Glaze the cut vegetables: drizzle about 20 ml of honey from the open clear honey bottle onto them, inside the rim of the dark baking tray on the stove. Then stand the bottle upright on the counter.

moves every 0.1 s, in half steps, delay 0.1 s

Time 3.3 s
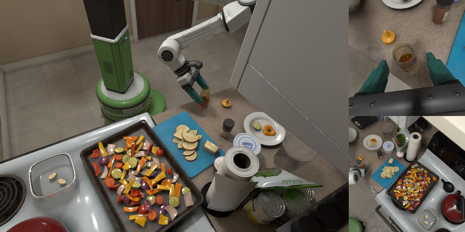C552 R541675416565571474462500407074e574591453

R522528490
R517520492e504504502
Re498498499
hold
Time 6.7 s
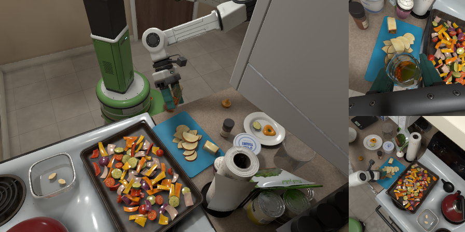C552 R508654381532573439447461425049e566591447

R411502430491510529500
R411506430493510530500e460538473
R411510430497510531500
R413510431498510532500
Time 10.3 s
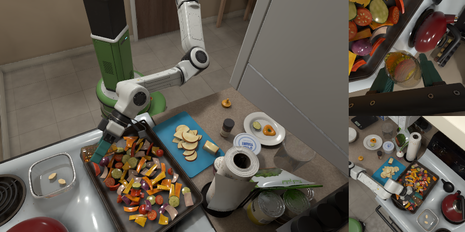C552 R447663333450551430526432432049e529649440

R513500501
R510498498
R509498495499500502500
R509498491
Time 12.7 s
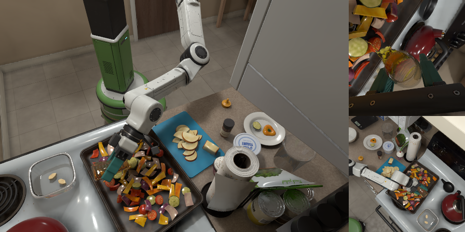C552 R458663319450549429528431433049e528642436

R515498511e525504507
R514496513e525504507
R517498516
R514500517
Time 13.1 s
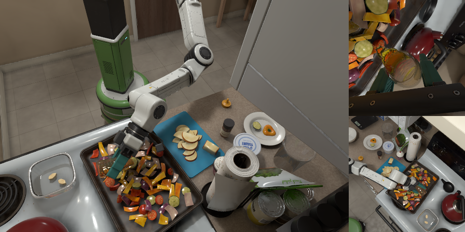C552 R461663322450548428530431434049e533644438

R517500516499500502500
R515500516
R516498514
R513498515
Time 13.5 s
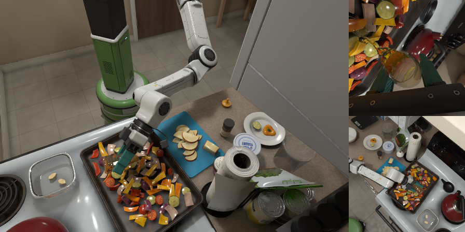C552 R465663325450547428530431434049e537647441

R516500514
R514500509
R513498506
R512498503499500502500
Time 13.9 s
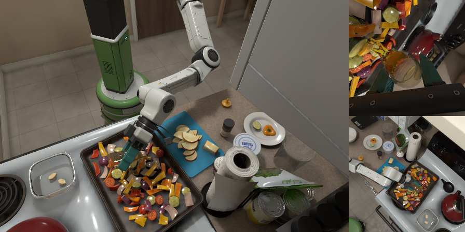C552 R468663328450547428530431434049e540649443

R511498501
R510498498
R511498494
R510500492
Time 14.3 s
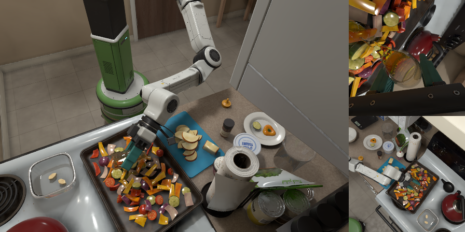C552 R470663328449547428531431434049e542650444

R508498488
R508498484
R508498484
R506500487503502493500
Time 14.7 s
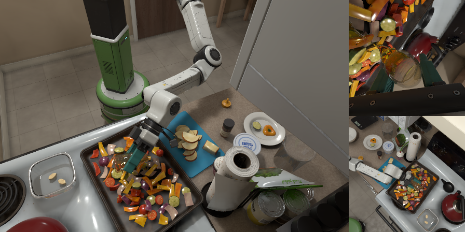C552 R472663326449547428531431434049e542648443

R504502491506506483500e498456479
R503502493508508477500
R505504494509508476500
R503504493509510476500
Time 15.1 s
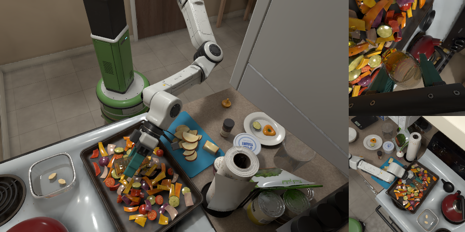C552 R473663323452554431521431431049e541640439

R503502493508512477500
R503502497506512477500
R504502502506514477500
R502502505506516477500
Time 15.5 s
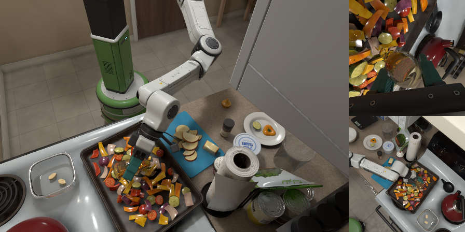C552 R474664322457566438503433426049e537631435

R503500503504516478500
R501500503502510486500
hold
hold
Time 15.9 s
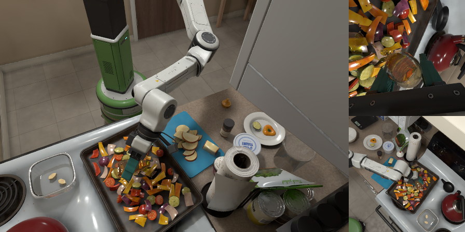C552 R474665322461574445486436424049e533625433

hold
hold
hold
hold
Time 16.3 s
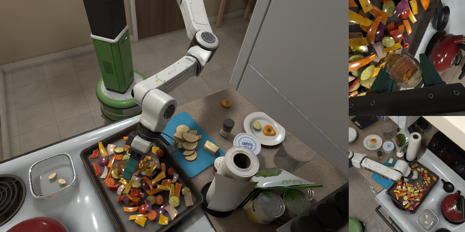C552 R474665322462574445486436424049e533625433

hold
hold
hold
hold
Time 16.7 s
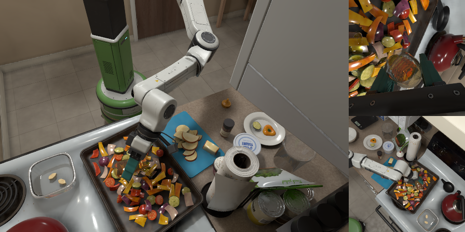C552 R474665322462574445486436424049e533625433

hold
hold
hold
hold
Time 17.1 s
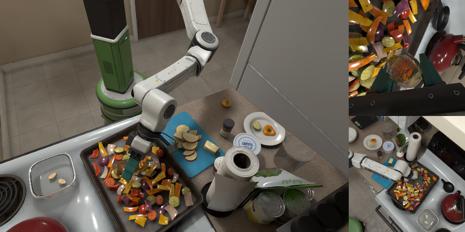C552 R474665322462574445486436424049e533625433

hold
hold
hold
hold
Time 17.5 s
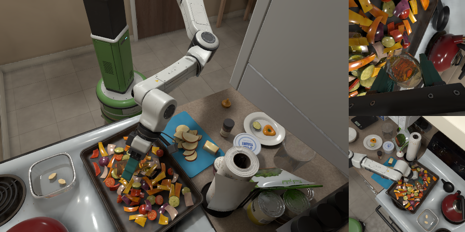C552 R474665322462574445486436424049e533625433

hold
hold
hold
hold
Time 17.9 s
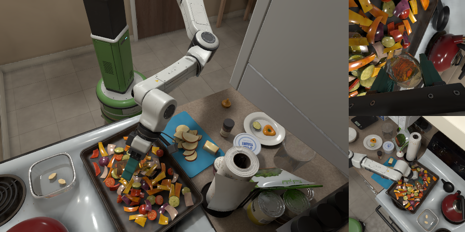C552 R474665322462574445486436424049e533625433

hold
hold
hold
hold
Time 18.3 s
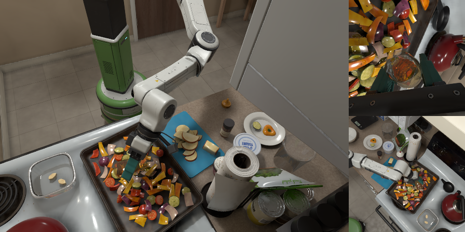C552 R474665322462574445486436424049e533625433

hold
hold
hold
R503496503495500491500
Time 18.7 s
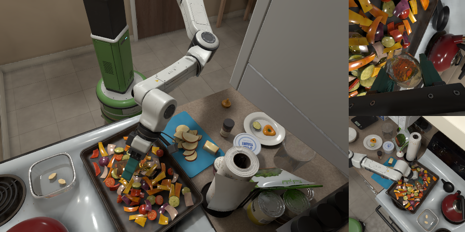C552 R474665322462574445486436424048e533625433

R509494509490500484500
R518490517488498479500
R529486529487498476500
R539478544487498472500
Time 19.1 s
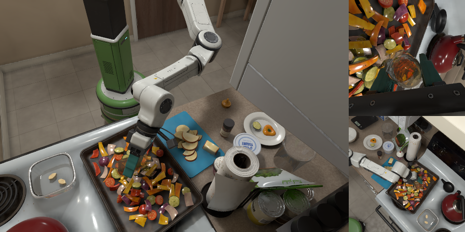C552 R477664324469574440480434428049e537626434

R550474558488496468500
R559470569492494465500
R564470576494492464500e564472523
R568474582497490463500e560466523
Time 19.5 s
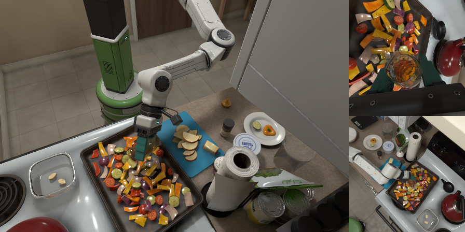C552 R486659336488573433466434433049e551625438

R571478586499488464500e553466522
R571482586503488466500e547466522
R572484588507488466500
R571488590511486467500
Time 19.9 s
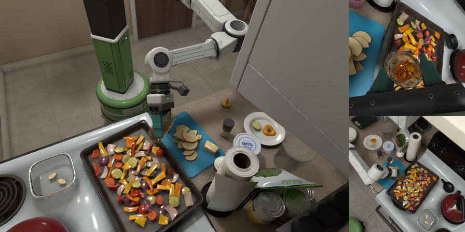C552 R501654354512572432455442431049e563618444

R573492591512486468500
R573498591516486470500
R570500592518484471500
R570504592519484473500
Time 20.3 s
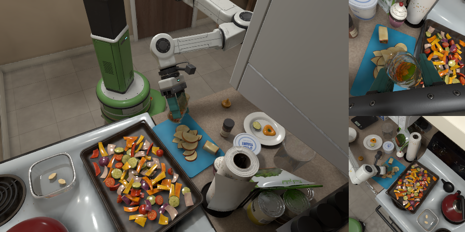C552 R516652373534572439451459423049e572612449

R570510592522484475500e520390523
R570520592524484476500e510362520
R569526594525482479500e506406520
R563544588527484484500e504452515
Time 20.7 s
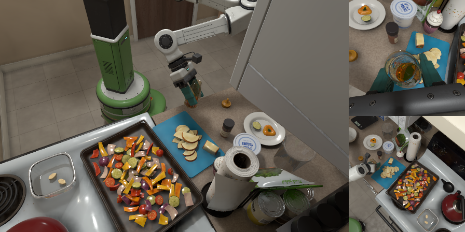C552 R531654393554571454454479414049e576595454

R555554581526484486500e503478508
R546562563518488491500e508508506
R534570546509494495500
R522568530
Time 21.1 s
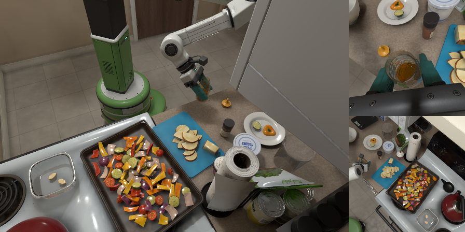C552 R543665409565571472462498408049e578590456

R512560517
R506548507
R501538503
R499526502
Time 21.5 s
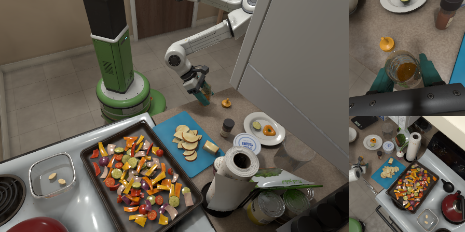C552 R546678414566571473463500407049e580599456

R499514502
R500508500
R500504500
R500502500
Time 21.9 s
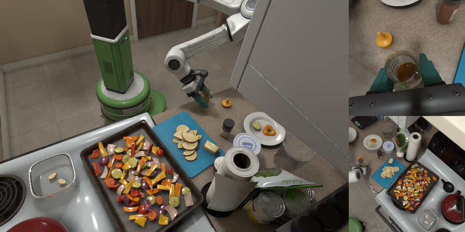C552 R546682414565571473462500407049e579602456

hold
hold
hold
hold
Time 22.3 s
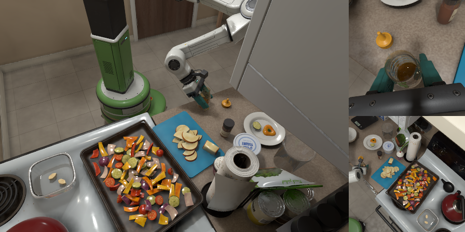C552 R546682414565571473462500407049e579602456

hold
hold
hold
hold
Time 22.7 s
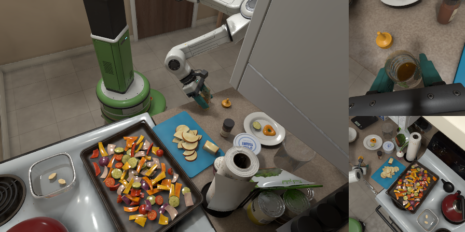C552 R546682414565571473462500407049e579602456

hold
hold
hold
hold
